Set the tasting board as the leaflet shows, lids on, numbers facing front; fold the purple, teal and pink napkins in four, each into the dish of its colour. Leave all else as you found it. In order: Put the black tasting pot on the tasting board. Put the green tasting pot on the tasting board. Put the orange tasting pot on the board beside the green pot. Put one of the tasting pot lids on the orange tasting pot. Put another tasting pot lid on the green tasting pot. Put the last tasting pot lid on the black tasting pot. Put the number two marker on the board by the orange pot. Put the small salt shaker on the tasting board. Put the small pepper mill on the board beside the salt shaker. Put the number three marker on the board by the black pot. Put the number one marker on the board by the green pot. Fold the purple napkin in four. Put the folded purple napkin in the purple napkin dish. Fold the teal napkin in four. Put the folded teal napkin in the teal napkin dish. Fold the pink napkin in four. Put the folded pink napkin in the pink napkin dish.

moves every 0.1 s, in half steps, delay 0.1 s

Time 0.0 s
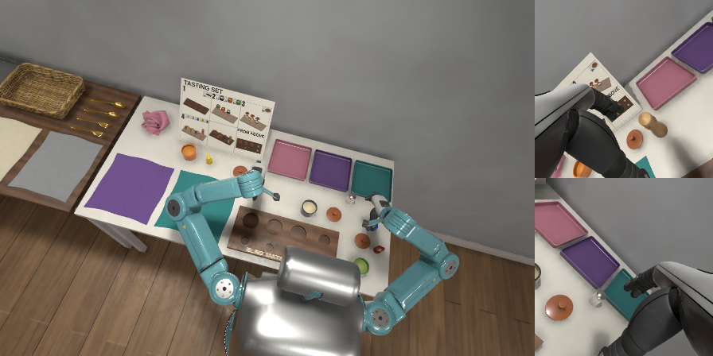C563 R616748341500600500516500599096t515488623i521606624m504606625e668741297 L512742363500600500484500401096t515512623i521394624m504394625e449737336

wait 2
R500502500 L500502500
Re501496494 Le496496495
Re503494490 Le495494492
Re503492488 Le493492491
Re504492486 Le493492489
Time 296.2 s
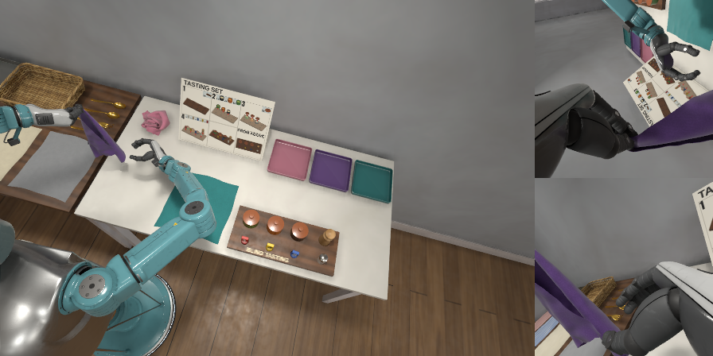C563 R391754397403525499499500600037t515521624i521573625m504573625e466712317 L360701401511553584401500513000t512454623i521451625m503450626e262671345

R470456492501506503500
R462444489501506503500
R459438490501508503500
R458444489501508503500
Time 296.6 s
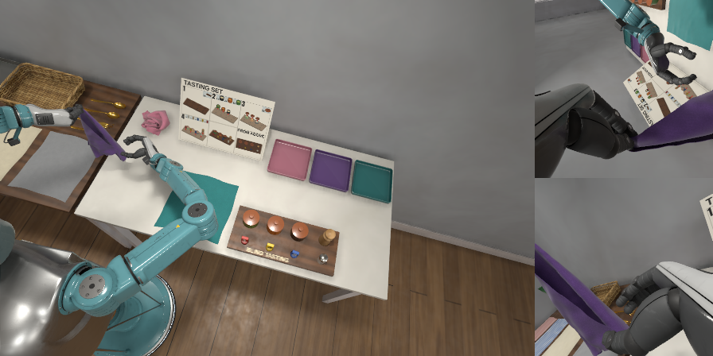C563 R385745396403523503503500600037t515521624i521573625m504573625e469711315 L360701401511553584401500513000t512454623i521451625m503450626e262671345

R457454491501506503500
R458470496
R458484501499502502500
R457496502
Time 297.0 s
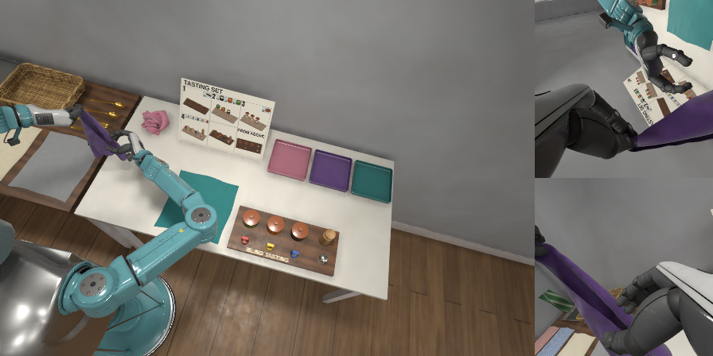C563 R376736394403522507507500600037t515521624i521573625m504573625e469715314 L360701401511553584401500513000t512454623i521451625m503450626e262671345

R459504503
R462506505
R465506507
R473506507
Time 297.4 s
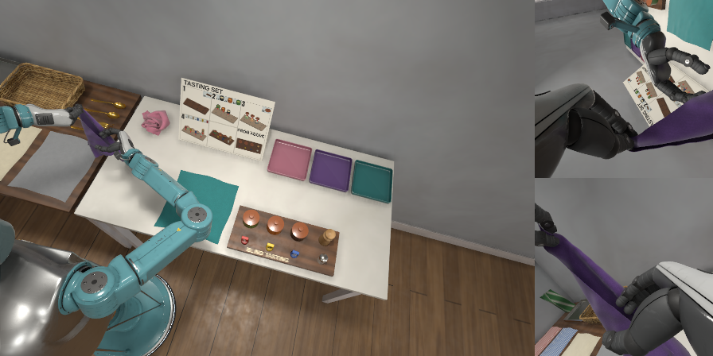C563 R367736395403521507507500600037t515521624i521573625m504573625e463722317 L360701401511553584401500513000t512454623i521451625m503450626e262671345

R479506504
hold
hold
R500500500
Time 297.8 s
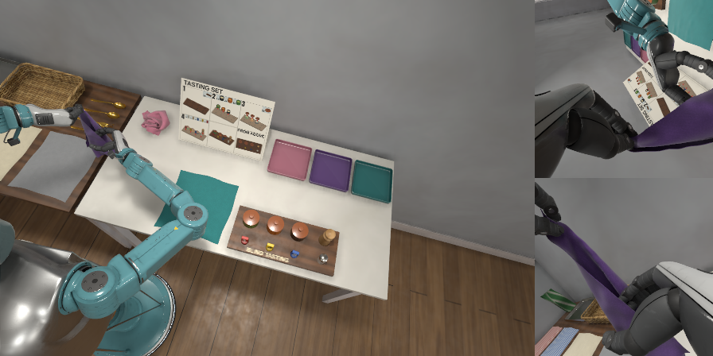C563 R363737396403521507508500600037t515521624i521573625m504573625e460725318 L360701401511553584401500513000t512454623i521451625m503450626e262671345

hold
hold
hold
hold
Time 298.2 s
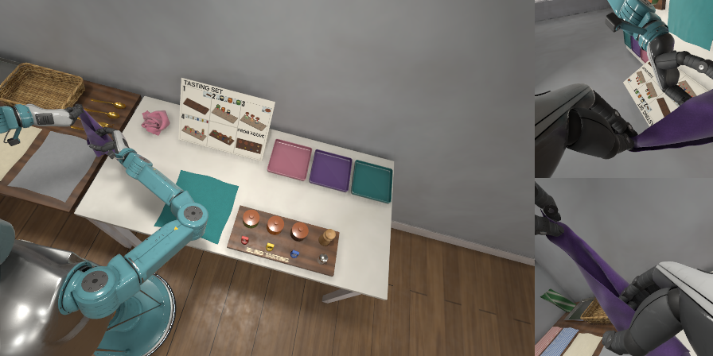C563 R363736396403521507508500600037t515521624i521573625m504573625e460725318 L360701401511553584401500513000t512454623i521451625m503450626e262671345

hold
hold
hold
hold
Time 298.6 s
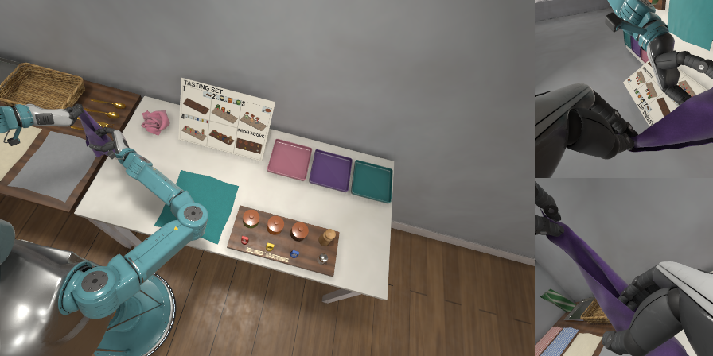C563 R363737396403521507508500600037t515521624i521573625m504573625e460725318 L360701401511553584401500513000t512454623i521451625m503450626e262671345

hold
hold
hold
hold
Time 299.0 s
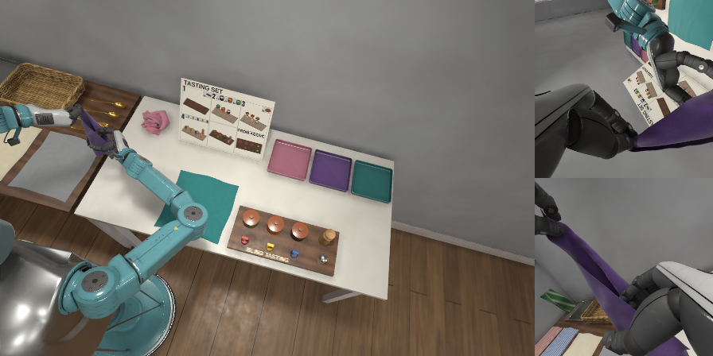C563 R363737396403521507508500600037t515521624i521573625m504573625e460725318 L360701401511553584401500513000t512454623i521451625m503450626e262671345

hold
hold
hold
hold
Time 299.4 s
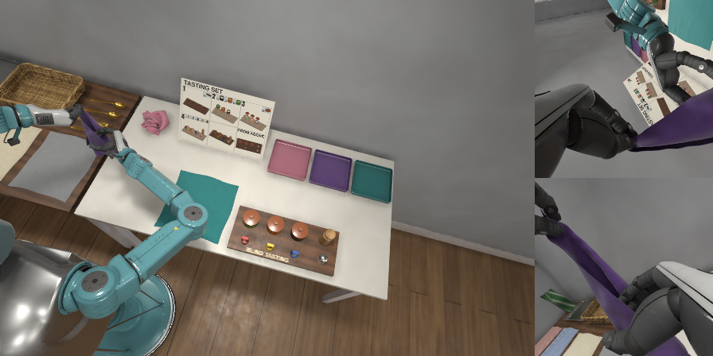C563 R363736396403521507508500600037t515521624i521573625m504573625e460725318 L360701401511553584401500513000t512454623i521451625m503450626e262671345

hold
hold
hold
hold
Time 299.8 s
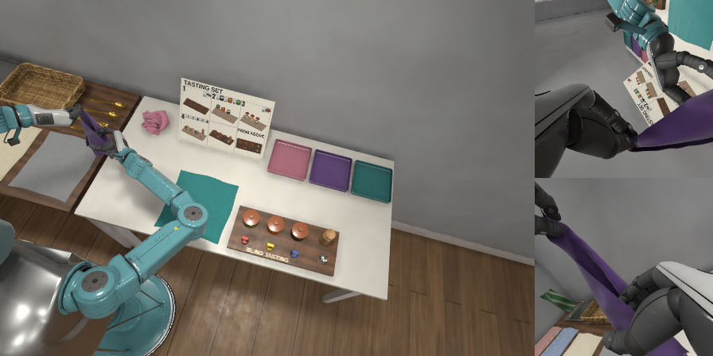C563 R363736396403521507508500600037t515521624i521573625m504573625e460725318 L360701401511553584401500513000t512454623i521451625m503450626e262671345

hold
hold
hold
hold
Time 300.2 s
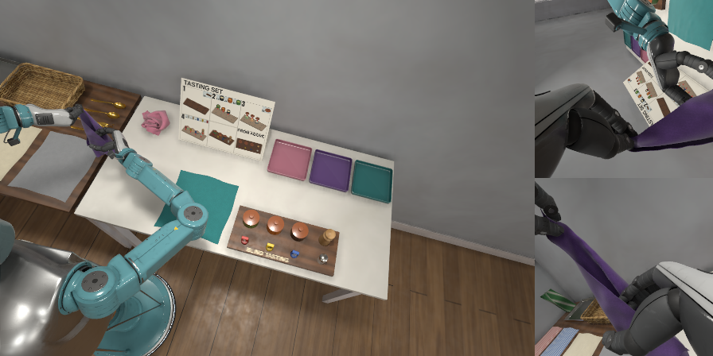C563 R363736396403521507508500600037t515521624i521573625m504573625e460725318 L360701401511553584401500513000t512454623i521451625m503450626e262671345

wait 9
R503508499500498500500
R505518499501496498500
R510530499499492497500
R514542496500490496500
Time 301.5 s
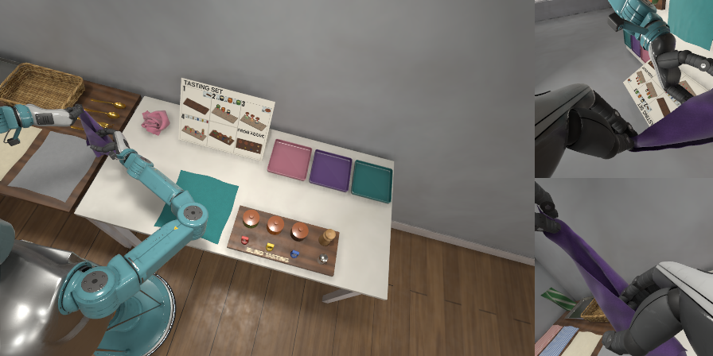C563 R363738395403521506506500600037t515521624i521573625m504573625e460724318 L360701401511553584401500513000t512454623i521451625m503450626e262671345

R515544497500492496500
R514544496499494497500
R512540495499494497500
R509540496
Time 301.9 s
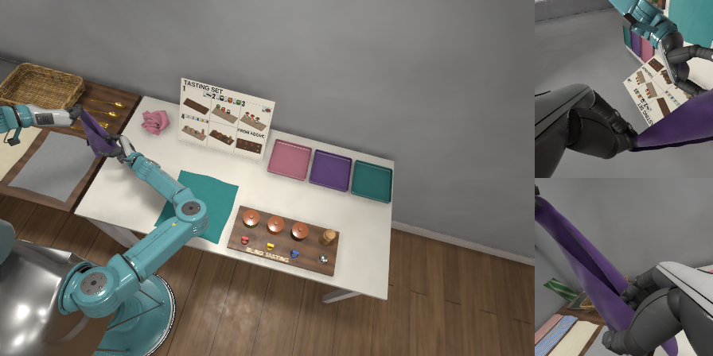C563 R366747395403524500500500600037t515521624i521573625m504573625e460720320 L360701401511553584401500513000t512454623i521451625m503450626e262671345

R509538496
R509536496
R508530498
R505522499
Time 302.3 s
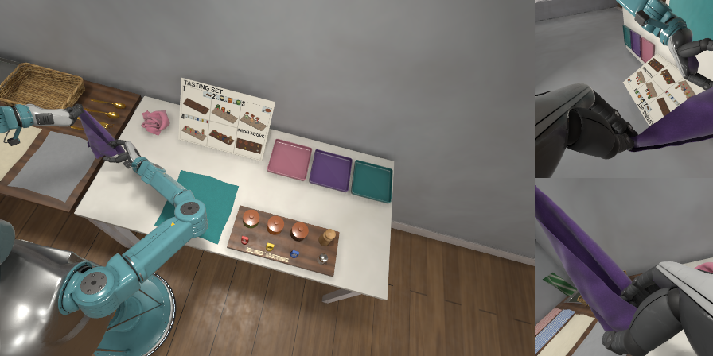C563 R368755394403525499499500600037t515521624i521573625m504573625e460722319 L360701401511553584401500513000t512454623i521451625m503450626e262671345

R503512499
hold
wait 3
R499500502t500502500i500497500m500497500
R499502506t500504500i500495500m500495500
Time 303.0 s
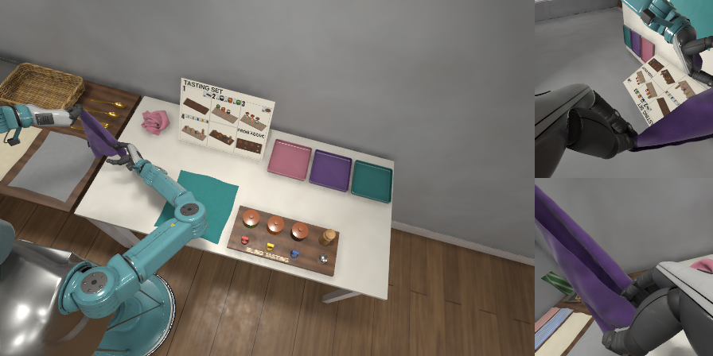C563 R369758394403525499499500600037t515521624i521573625m504573625e460723319 L360701401511553584401500513000t512454623i521451625m503450626e262671345

R500502507t500504500m500495500
R500500507t500506500i500493500m500493500
R500500507t500510500
R499500506t500504500i500495500m500495500
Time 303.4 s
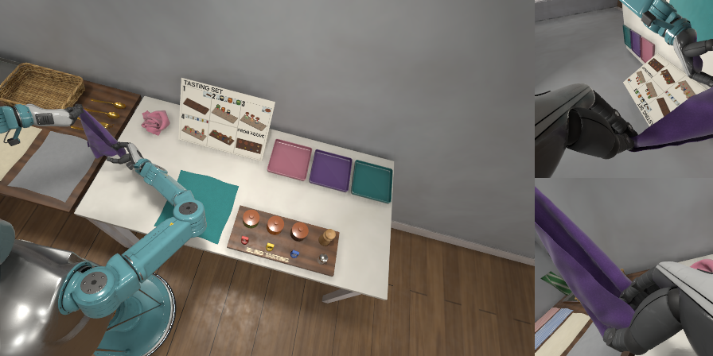C563 R369758395403525499499500600027t515525624i521567625m504567625e459723320 L360701401511553584401500513000t512454623i521451625m503450626e262671345

R499500506t500504500i500495500m500495500
R500500507t500503500i500495500m500495500
Ri500495500m500495500
R499500502t500504500i500494500m500494500
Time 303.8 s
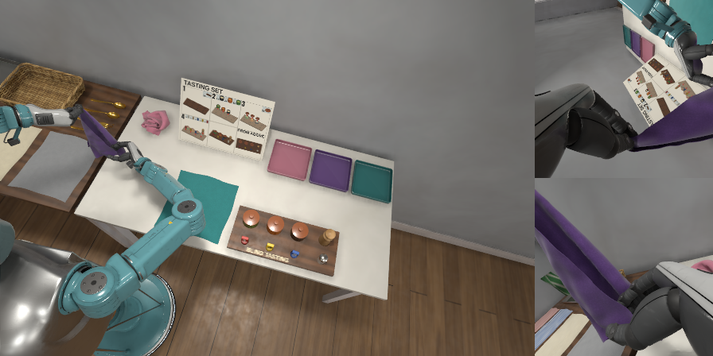C563 R369759396403525499499500600014t515531624i521561626m504560626e458722321 L360701401511553584401500513000t512454623i521451625m503450626e262671345

Rt500504500i500494500m500494500
Rt500504500i500494500m500494500
Rt500504500i500494500m500494500
Rt500504500i500494499m500494500
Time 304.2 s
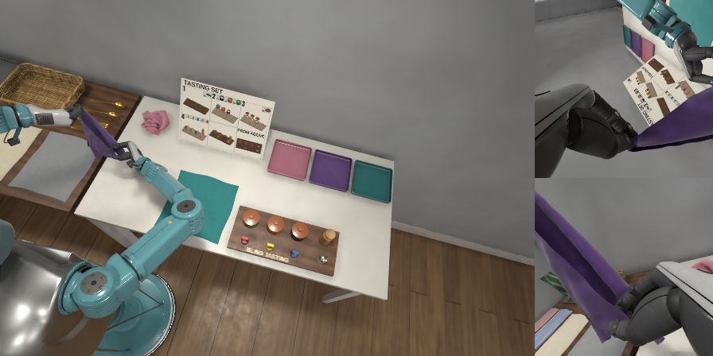C563 R369759396403525499499500600003t515536624i521554626m504554626e457722321 L360701401511553584401500513000t512454623i521451625m503450626e262671345

Rt500505500i500494498m500495499
Rt500505500
Rt500507500i500496499
Rt500509497i499495498m500497498
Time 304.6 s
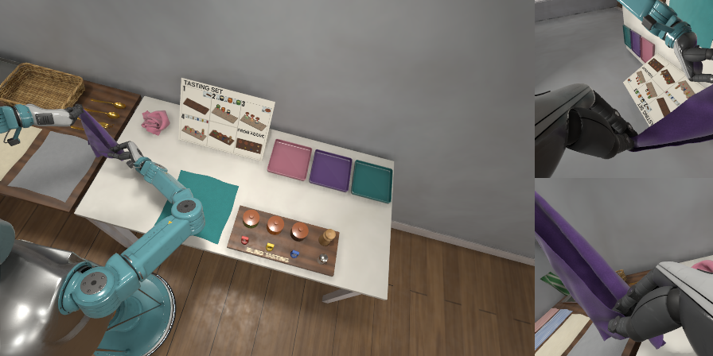C563 R369759396403525499499500600000t515538625i521550625m504548626e457722321 L360701401511553584401500513000t512454623i521451625m503450626e262671345

Rt502519492i498487495m501493496
Rt503529487i497480491m501489495
Rt503530486i498480491m501490495
Ri498481491
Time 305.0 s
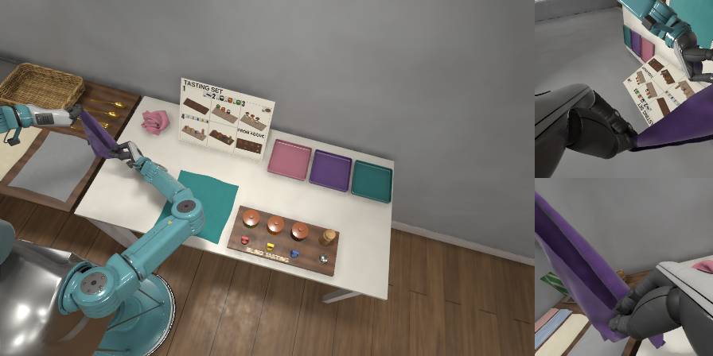C563 R369759397403525499499500600000t515540625i521549625m505547625e457722321 L360701401511553584401500513000t512454623i521451625m503450626e262671345

hold
hold
hold
hold
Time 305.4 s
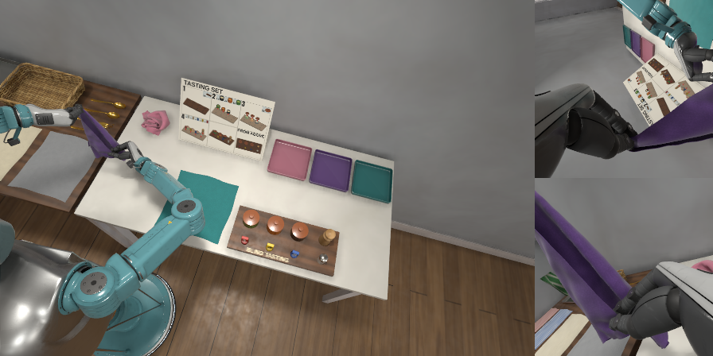C563 R369758396403525499499500600000t515541625i521549625m503545624e457722321 L360701401511553584401500513000t512454623i521451625m503450626e262671345

hold
hold
hold
hold
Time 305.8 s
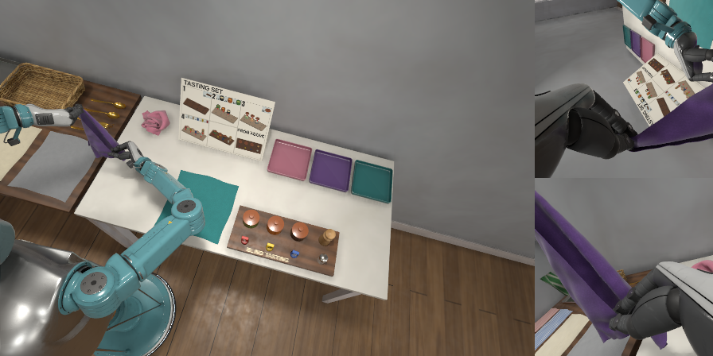C563 R369759396403525499499500600000t515541625i521549625m503545624e457722321 L360701401511553584401500513000t512454623i521451625m503450626e262671345

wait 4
R503498499501500498500 L497500501498498499500
R505494499500502496500 L493498500495494497500
R510488494499502490500 L489496498491490492500
R512484491499504486500 L487496499487486490500
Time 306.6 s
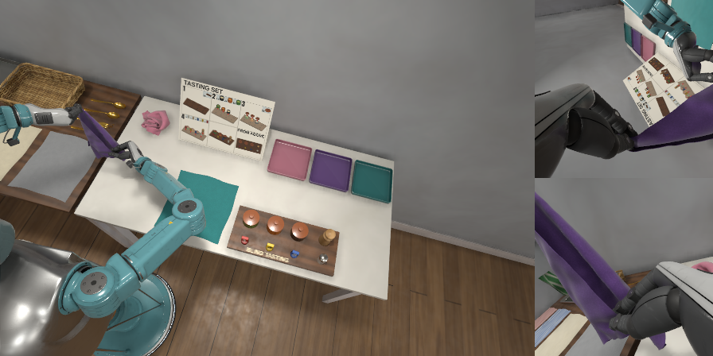C563 R369758396403526499499500600000t515541625i521549625m503545624e458722321 L360701401510554584401501511000t512454623i521451625m503450626e262671345

R517478487500504481500 L480496498483482485500
R520474486500504477500 L478494498480480483500e485500491
R523472485501506475500 L476496497478478482500e485500491
R523472485501506475500 L476496497478478482500e486502492
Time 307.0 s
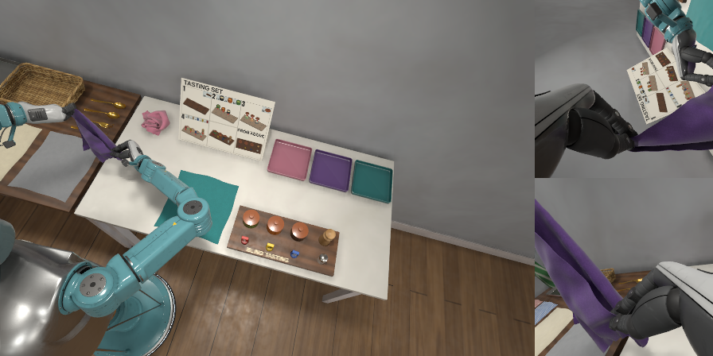C563 R373754394409541503503500600000t515541625i521549625m503545624e463715319 L355701400506564577401513496000t512454623i521451625m503450626e259672344

R523472485498504476500e517440494 L476500497477478480500e488506493
R520472486498504476500e514432496 L478500498479478481500
R520472486501506475500e509434496 L479502497478476482500
R521472484499506474500e509438493 L481504496478476482500
